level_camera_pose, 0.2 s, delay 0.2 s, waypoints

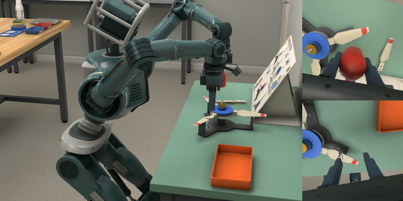R 210 645 1570, 0 100 0, -9 0 -100, 48. L 273 641 1810, 0 100 -2, 24 2 97, 49. Base. Camera 791, -1 37 93, 100 1 0
R553661643500600500491500400048 L568660702500600498524502597049 B500500500

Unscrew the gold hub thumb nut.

R558663654499600500424499435048 L569667728500600500524500597040
